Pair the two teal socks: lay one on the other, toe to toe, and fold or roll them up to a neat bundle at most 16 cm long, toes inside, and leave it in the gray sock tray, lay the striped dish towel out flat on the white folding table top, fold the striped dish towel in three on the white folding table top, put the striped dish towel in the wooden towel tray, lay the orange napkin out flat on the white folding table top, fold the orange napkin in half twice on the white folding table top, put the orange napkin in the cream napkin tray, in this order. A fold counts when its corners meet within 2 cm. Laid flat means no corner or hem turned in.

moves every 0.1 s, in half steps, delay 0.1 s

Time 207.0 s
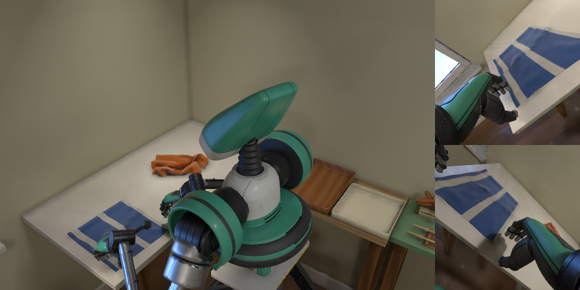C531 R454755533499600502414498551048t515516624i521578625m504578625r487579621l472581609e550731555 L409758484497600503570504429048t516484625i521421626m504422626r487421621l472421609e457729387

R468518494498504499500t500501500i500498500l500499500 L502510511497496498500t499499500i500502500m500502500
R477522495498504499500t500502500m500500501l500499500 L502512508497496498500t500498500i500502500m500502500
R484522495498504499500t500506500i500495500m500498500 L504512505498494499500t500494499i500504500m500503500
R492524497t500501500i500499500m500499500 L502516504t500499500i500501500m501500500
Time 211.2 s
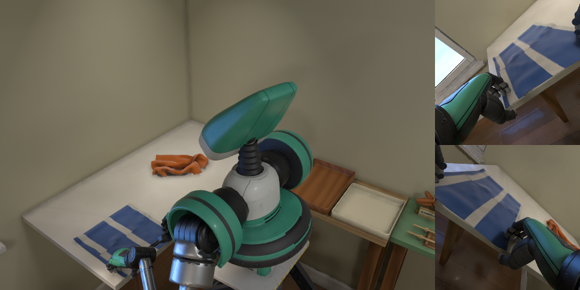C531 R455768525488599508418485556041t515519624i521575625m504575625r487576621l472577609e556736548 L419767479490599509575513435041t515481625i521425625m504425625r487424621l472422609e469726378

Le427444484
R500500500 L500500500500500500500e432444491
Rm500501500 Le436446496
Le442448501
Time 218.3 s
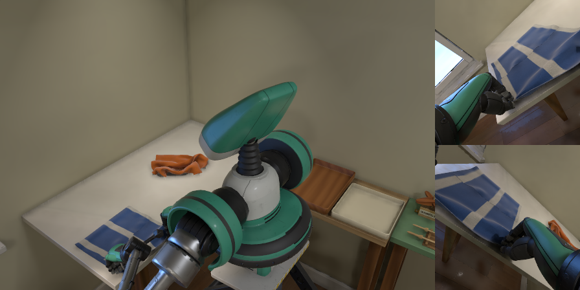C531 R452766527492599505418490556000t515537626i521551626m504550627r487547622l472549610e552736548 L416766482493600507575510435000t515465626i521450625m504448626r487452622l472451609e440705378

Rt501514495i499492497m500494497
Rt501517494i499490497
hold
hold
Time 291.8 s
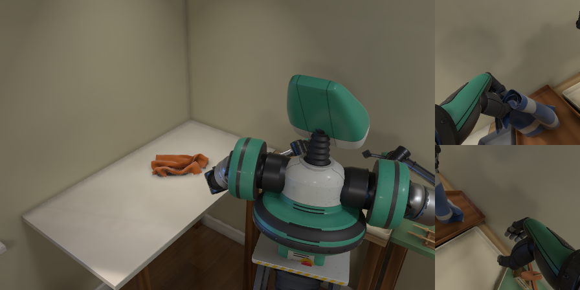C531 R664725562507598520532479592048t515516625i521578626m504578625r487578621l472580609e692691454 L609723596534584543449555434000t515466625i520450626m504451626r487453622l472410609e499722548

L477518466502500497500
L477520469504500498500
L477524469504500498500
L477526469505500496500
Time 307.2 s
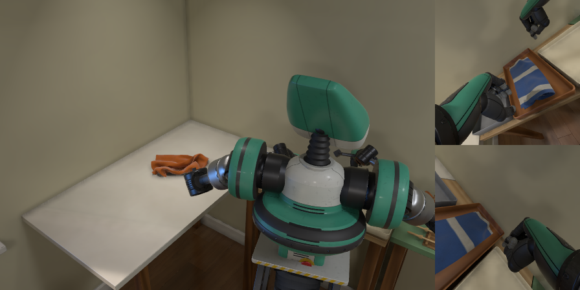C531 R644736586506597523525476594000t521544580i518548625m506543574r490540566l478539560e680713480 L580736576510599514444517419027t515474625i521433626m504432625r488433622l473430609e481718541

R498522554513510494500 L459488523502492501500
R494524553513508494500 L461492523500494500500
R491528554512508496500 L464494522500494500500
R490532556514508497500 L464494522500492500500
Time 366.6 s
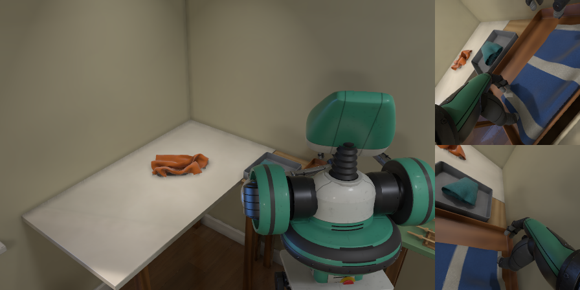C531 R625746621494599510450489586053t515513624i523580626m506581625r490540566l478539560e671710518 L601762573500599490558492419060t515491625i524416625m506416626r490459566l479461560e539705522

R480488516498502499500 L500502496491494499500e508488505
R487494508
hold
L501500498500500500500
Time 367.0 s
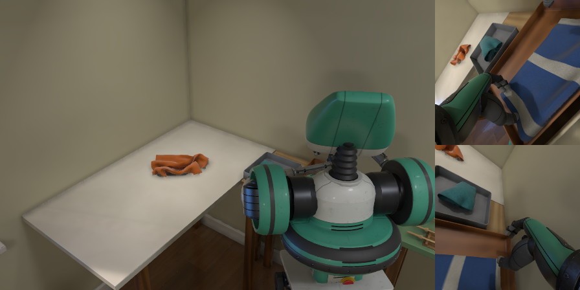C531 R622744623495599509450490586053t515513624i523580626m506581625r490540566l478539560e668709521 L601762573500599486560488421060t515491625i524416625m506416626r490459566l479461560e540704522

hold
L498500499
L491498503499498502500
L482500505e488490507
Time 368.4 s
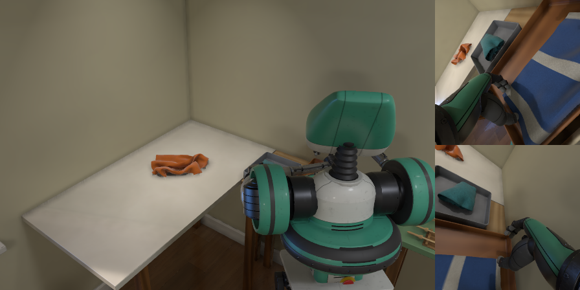C531 R622744623495599509450490586053t515513624i523580626m506581625r490540566l478539560e668709521 L598764573499599484561488422060t515491625i524416625m506416626r490459566l479461560e538702523

L500502500
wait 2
L498502503
L494502506
L491500511
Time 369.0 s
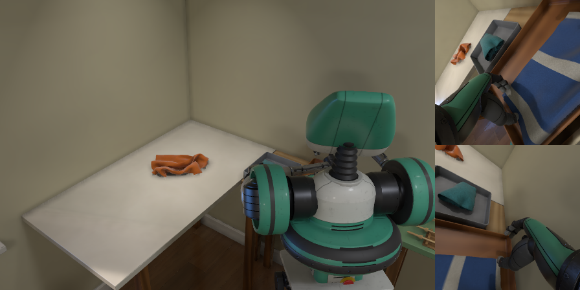C531 R622744623495599509450490586053t515513624i523580626m506581625r490540566l478539560e668709521 L598764574499599484561488422060t515491625i523417625m506416626r490459566l479461560e538702523

R500500500 L489500514
L489502514
L489502514
L487500516i500497501
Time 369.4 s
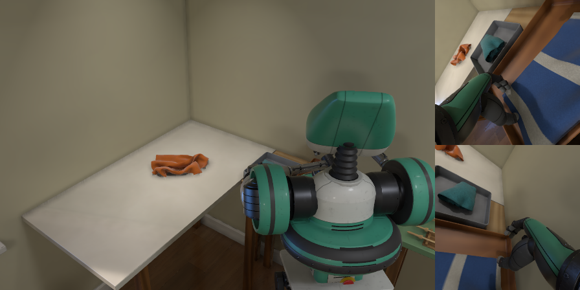C531 R622744623495599509450490586053t515513624i523580626m506581625r490540566l478539560e668709521 L596764576499599484561488422059t515491625i524418625m506416626r490459566l479461560e537701524

L487500516
L488502511
L489502510i501497500
L492502509
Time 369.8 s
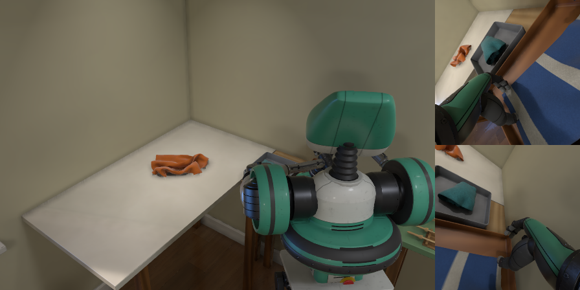C531 R622744623495599509450490586053t515513624i523580626m506581625r490540566l478539560e668709521 L594764579500599484561488422059t515491625i523417626m506416626r490459566l479461560e536701524

L494502506
L498500503i500497499
Li500497499
hold
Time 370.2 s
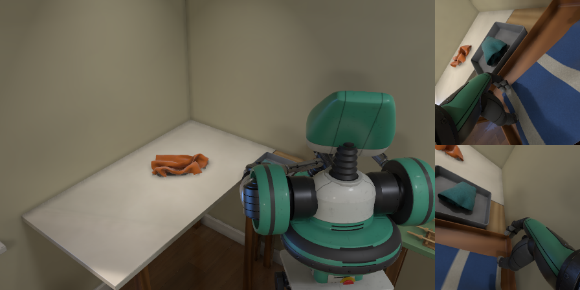C531 R622744623495599509450490586053t515513624i523580626m506581625r490540566l478539560e668709521 L592764580499599484561488422060t515491625i524416626m506416626r490459566l479461560e536701524

Lt500498499i500501500m500502499r500500499
Lt501493499i500505500m500505499r500500497l500499498
Lt501488499i499508500m500507499l501500497
Lt501491500r500500497l501500497
Lt500506500i500497500m500496500r500500502l500500502
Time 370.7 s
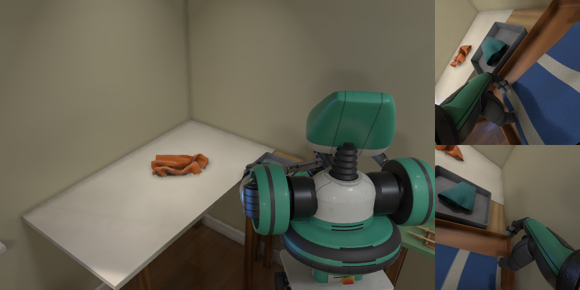C531 R622744623495599509450490586053t515513624i523580626m506581625r490540566l478539560e668709521 L592764580500599484561488422050t515485624i524419625m506420625r491459564l479461558e536701524

Lm500494501l500500502
hold
Ll500500501
hold
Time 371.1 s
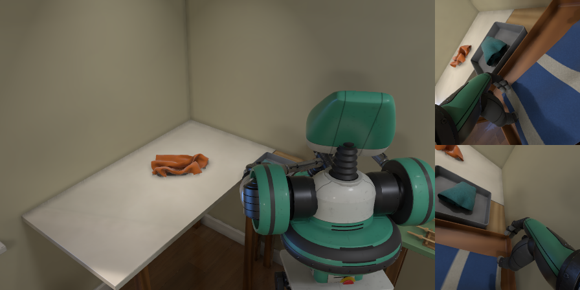C531 R622744623495599509450490586053t515513624i523580626m506581625r490540566l478539560e668709521 L592764580500599484561488422059t515490624i524417625m506417625r491459566l479461559e536701524

Li500499501
hold
R502500497t500505500i500496500m500496500 L501498498502502501500t500494500i500505500m500505500
R508504491503498499500t500510500i500490500m500490500 L504496498506504502500t500488501i500511500m500510500
R514512485504498500500t500503500i500499500m500499500 L508490495513508501500t500487501i500511500m500512500
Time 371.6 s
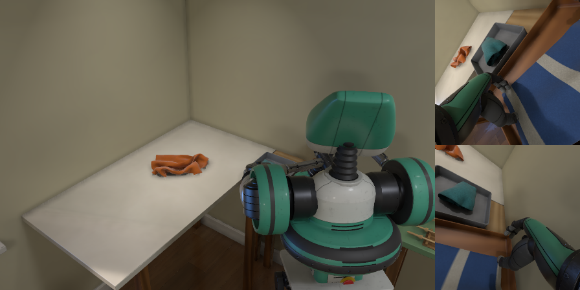C531 R622744623495599509450490586048t515515624i523579626m506579625r490540566l478539560e668709521 L593764580499599485560489421054t515488624i524419626m506419626r491459566l479461560e536701524

R522520481505498503500i500499500m501500500 L512488493519512503500t500498500i500501500m500501500
R524530477507496504500t500502500i500496500m500497500 L514488490523514505500t500491498i500504499m500505499r500500498l500500498
R523538479507496504500i500494500m500495500 L512492489524514506500t500498500i500504500m500503500r499500500l500500499
R519544481507496504500t500504500i500495500m500495500 L512498489523512505500t500497499i500504499m500503499
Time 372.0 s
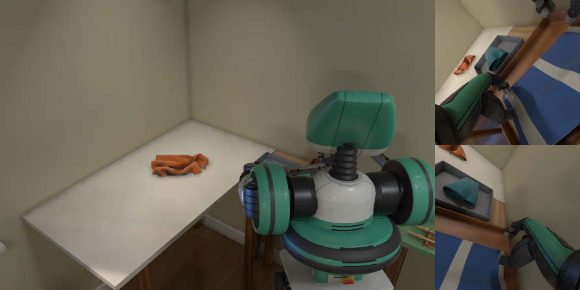C531 R627751618492599514448484584037t515520624i524572626m506573625r490540566l478539560e674713514 L595761579495600503552505415033t515476624i524428625m506428625r490459565l479461559e533701524

R517546485505498503500t500501500m500499500 L511504490520510506500t500502500i500501500m500501500r500500501l500500501
R512546489505500503500t501506499i500496499m500497499r500500499l501500499 L509506494516510505500t500498500i500502500m500502500
R510540492t500502500i500499500m500499500r500501500l501500500 L507506493511508502500t500491499i500505500m500505499r500500498l500500499
R508530495502500501500t500503500i500498500m500498500r500500499l500500499 L503504495506504502500t500501500i500501500m501500500r500501500l501500500
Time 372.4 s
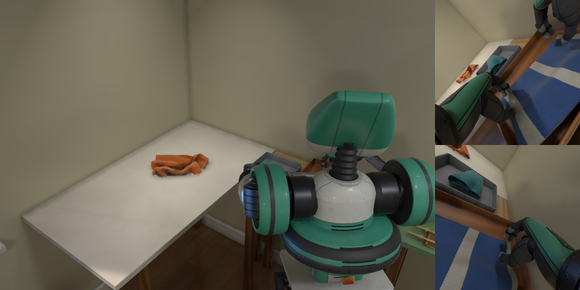C531 R630759616490598517448480583031t515524624i524568625m506570625r490540566l479539559e676716510 L597762578492599515546517413031t515476624i524430625m506430625r490459566l479461559e532702524

R504514498t500499501i500502501m500500501r500500501l500500501 Lt500502500i500499500m500499500r500500501
Ri500501500l500501500 L500500500m500498501l500500501
Rt500499500l501500500
hold
hold
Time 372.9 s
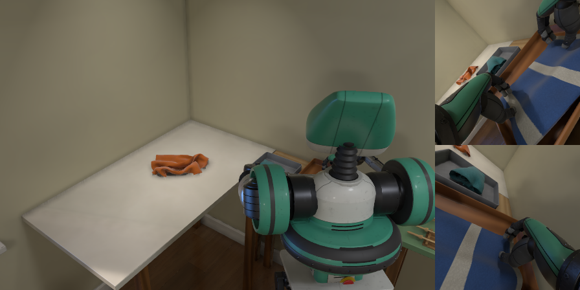C531 R631762616490598518448480583031t515524624i524569625m506570626r490540567l479539560e676717508 L597763578492598516545518413031t515476624i524430625m506430625r490459566l479461560e532702524

R500500500
L500500500
R498502499 L500502500
hold
R500502500 L501502498
R500502500
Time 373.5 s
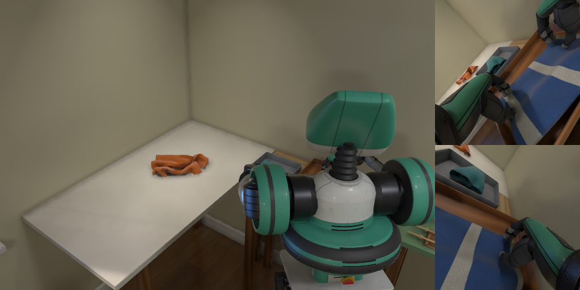C531 R631763616490598518448480583031t515523624i524569625m506570626r490540567l479539559e676718508 L597763578492598516545518413031t515476624i524430625m506430625r490459566l479461560e533702524

R497502501 L498502499
R492502505 L496502502
R489500510 L494502506
R482502512 L491502506
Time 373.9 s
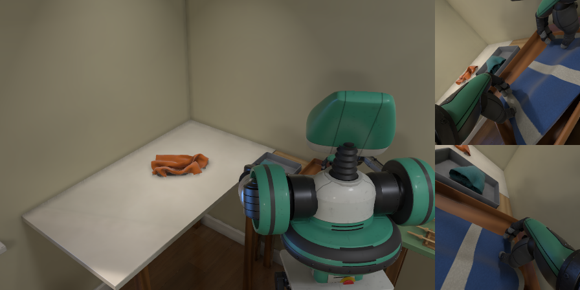C531 R630763616490598518448480583031t515523624i524569625m506570626r490540567l479539559e675718509 L597764578492598516545518413031t515476624i524430625m506430625r490459566l479461560e533702524

R477502516 L488502507t500500501
R476500518 L487502508
R476500518 L489502510t499500501
R478502519 L489502510
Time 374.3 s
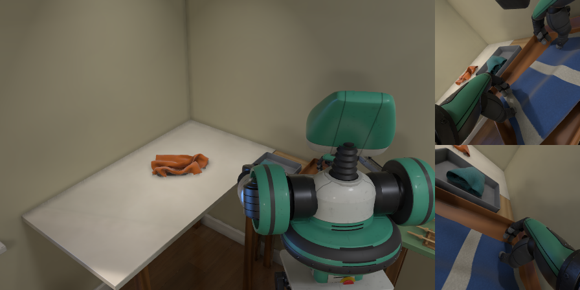C531 R625764620490598517448480583031t515523624i524569625m506570626r490540567l479539559e671718512 L595764580492598516545518413031t515477625i524430625m506430625r490459566l479461560e531702524

R479502517 L487502508
R481502514 L488502507
R485502512 L491502506
R491502506 L495502504502500501500t499500499
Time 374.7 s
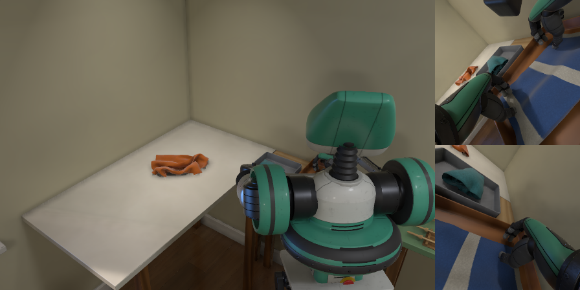C531 R620764624490598517448480583032t515523624i524569625m506570626r490540567l479539559e665717516 L593764581492598516545518412031t515476625i524430625m506430625r490459566l479461560e529702524

Rt500501500
R500502500
hold
hold
L505486496503500499500
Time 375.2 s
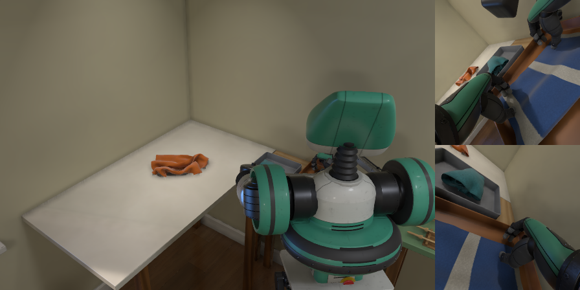C531 R620764624490598518448480583031t515524624i524569625m506570626r490540567l479539559e665717517 L592764581491598517545519413031t515476624i524430625m506430625r490459566l479461560e529702524

L511472490506498502500
L519468486508498503500t500500501
L526472479508498503500
L535480472t501500500
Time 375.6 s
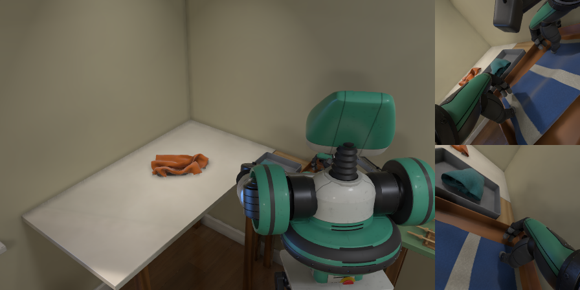C531 R620764624490598517448480583031t515524624i524569625m506570626r490540567l479539559e665717517 L594759580490597520545522414031t514476624i524430625m506430625r490459566l479461560e530701524

L537490469e530520491
L540496468
Rt501500501 L538500470
L534498477
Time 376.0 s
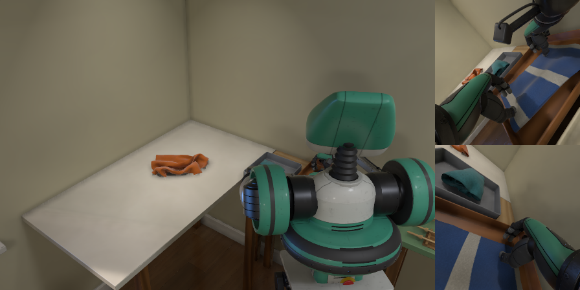C531 R620764624490598517448480583031t515524624i524569625m506570626r490540567l479539559e665717517 L602757573490597522546524414031t515476624i524430625m506430625r490459566l479461560e536704523

L525500483
L514500490
hold
Rt500499500
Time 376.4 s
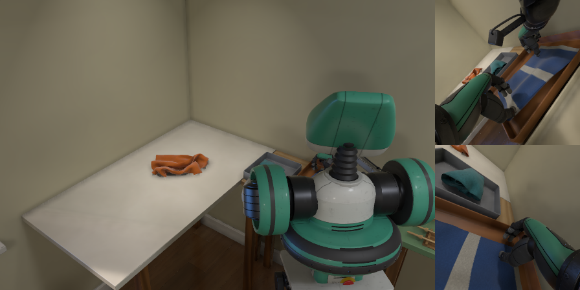C531 R620764624490598518448480583030t515524625i524569625m506570626r490540567l479539559e665717517 L608756569489597522546524414031t515476624i524430625m506430625r490459566l479461560e541705522

hold
hold
L501504498
Rt501499499 L501508498
L504510498
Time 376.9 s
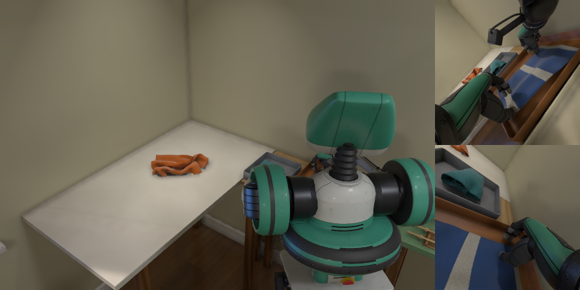C531 R620764624490598518448480583031t515524625i524569625m506570626r490540567l479539559e665717517 L608757569490597522546524414031t515476624i524430625m506430625r490459566l479461560e541705521

L504510498499500502500e505512492
L504510498
L501510498
Rt500499501 L500512500e501512491
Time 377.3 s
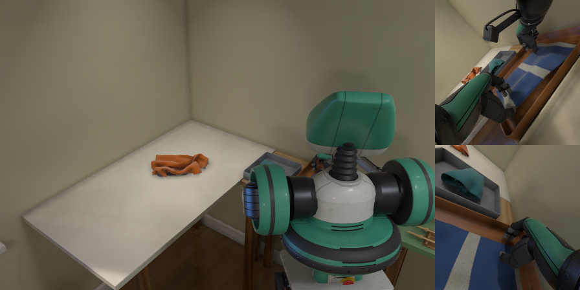C531 R620764624490598518448480583031t515524624i524569625m506570626r490540567l479539559e665717517 L609759569489597521546524414031t515476624i524430625m506430625r490459566l479461560e543707520

Rt500498501 L500512500
L500510500
L500512500
L500512500
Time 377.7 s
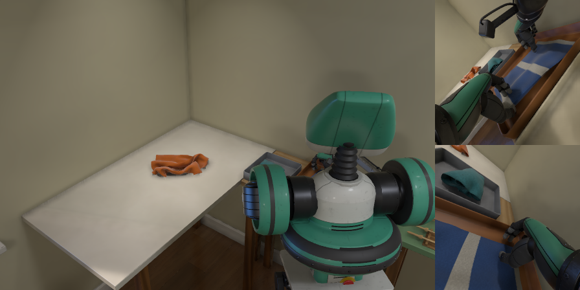C531 R620764624490598518448480583031t515524624i524569625m506570626r490540567l479539559e665717516 L609762569489597521546524414031t515476624i524430625m506430625r490459566l479461560e543709519

L500508500
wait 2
Li500501500m500501500
Lt500496500i500505500m500505500
hold
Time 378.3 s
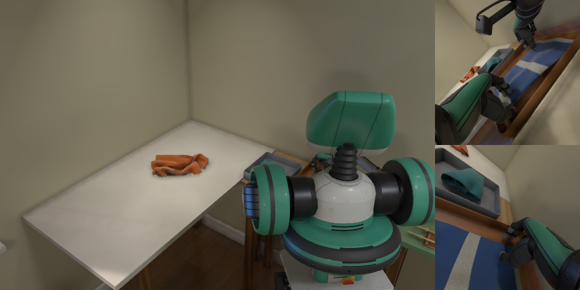C531 R620764624490598518448480583031t515524624i524569625m506570626r490540567l479539559e665717516 L609763569489597521546524414031t515476624i524431625m506430625r490459566l479461560e543709518

Lt500496500i500505500m500505500
Lt500496500i500505500m500505500
Li500505500m500505500
Lt500497500i500505500m500505500
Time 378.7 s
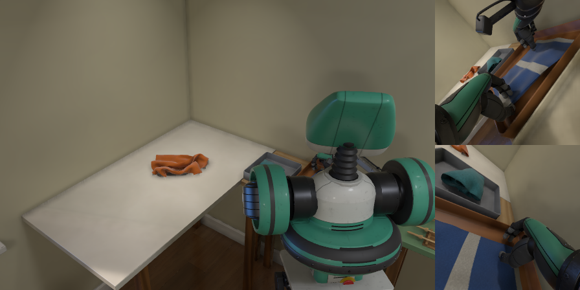C531 R620764624490598518448480583031t515524624i524569625m506570626r490540567l479539559e665717516 L609763569489597521546524414020t515472624i524437625m506436625r490459566l479461560e543709518

Lt500496500i500505500m500505500
Li500505500m500505500
Lt500496500i500505500m500505500
Lt500496500i500505500m500506500
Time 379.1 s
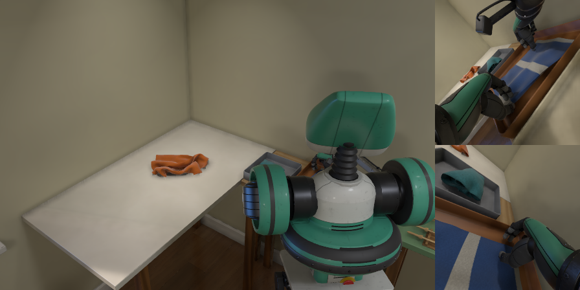C531 R620764624490598518448480583031t515524624i524569625m506570626r490540567l479539559e665717516 L609763569489597521546524414010t515468624i524443626m506443626r490459566l479461560e543709518

Lt500496500i500506500m500506500
Lt499496500i500506499m500506499
Lt499495500i500507498m500506499
Lt500494499
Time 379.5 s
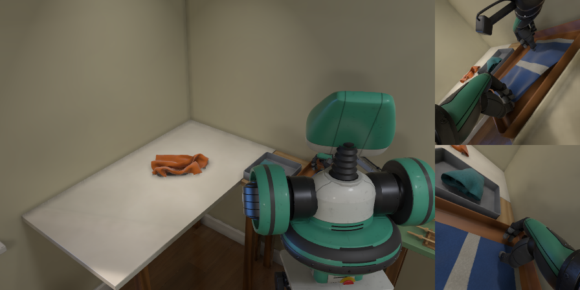C531 R620764624490598518448480583031t515524624i524569625m506570626r490540567l479539559e665717516 L609763569489597521546524414001t515465625i524449626m506449626r490459566l479461560e543709518

Lt500496499i499501500m500502499
Lt500488497i498504499m499506497r500500498l500500499
Rt500498501 Lt501482494i497508497m499509495r500500497l501500497
Lt502479492i497510496m499510494
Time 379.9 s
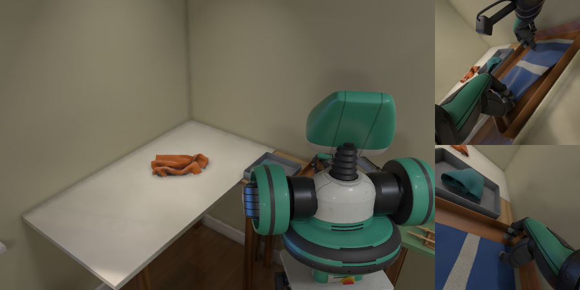C531 R620764624490598518448480583031t515524624i524569625m506570626r490540567l479539559e665717516 L609763569489597522546524414000t515464625i524450626m506450626r490459565l478461559e543709518

Lt502479492m499511494r500500497l501499497
Lr500500497l501500497
hold
Li496509496r500500497l500500498
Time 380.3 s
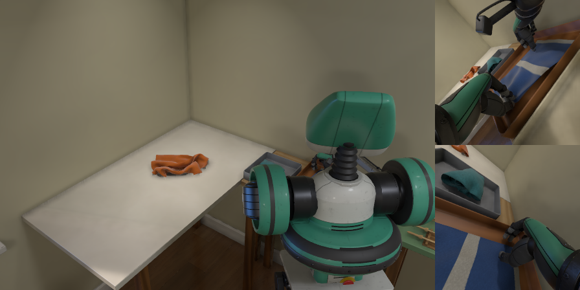C531 R620764624490598518448480583031t515524625i524569625m506570626r490540567l479539559e665717517 L609763569489597522546524414000t516463625i525451625m509450626r490460562l479460556e543709518

Rt500498500 L500492500l500500498
L500482500r500499497l500500498
L498472503r500499497l500499498
L497464508
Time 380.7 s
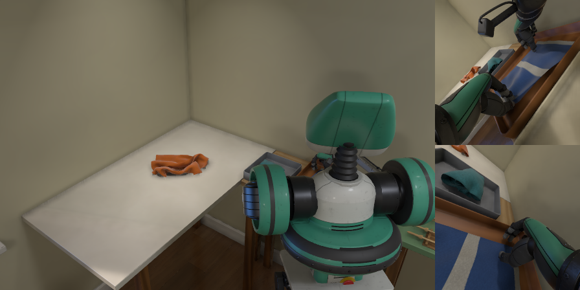C531 R620764624490598518448480583031t515524625i524569625m506570626r490540567l479539559e665717517 L609761568489597521546524414000t516463625i524451625m509450626r490459558l479461553e543708519

L493460510r499499498
Rt500498500 L491460511l500499499
L488464511498500499500r499499499
L484468514r500498499l500499499
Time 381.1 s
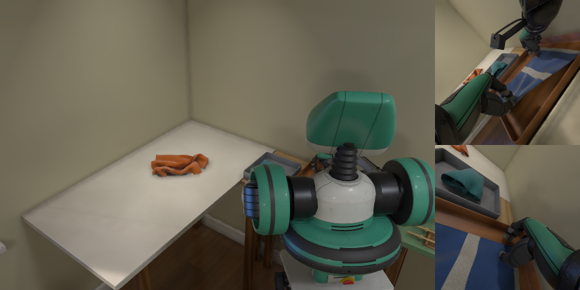C531 R620764624490598518448480583031t515524624i524569625m506570626r490540567l479539559e665717516 L607752571489597521546524414000t516463625i524451625m509450626r490458556l478459551e540705521

L485476512
L489482510
L494490506
L498496503
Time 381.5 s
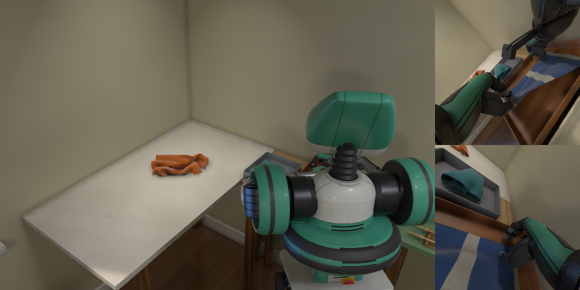C531 R620764624490598518448480583031t515524624i524569625m506570626r490540567l479539559e665717516 L604748573490597521546523414000t516463625i524451625m509450626r490457556l478458551e538704522

hold
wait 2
Rt500499500i500499500m500498500
R500504500503500502500t500506500i500493500m500493500
R497504501504500505500t500511500i500489500m500489500
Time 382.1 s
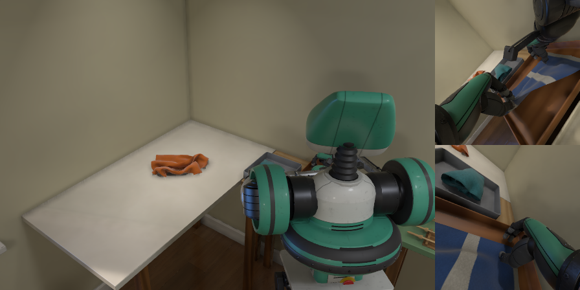C531 R620764624490598518448479583030t515524624i524569625m506569626r490540567l479539559e665717516 L604747573489597521546523414000t516463625i524451625m509450626r490457556l478458551e538704522

R494504501504500505500t500505499i500498499m500498499r500500499
R492502502507500504500t500499500i500498500m500498500
R491502503508500505500t500502500i500497500m500497500
R491502503508500505500t500502500i500496500
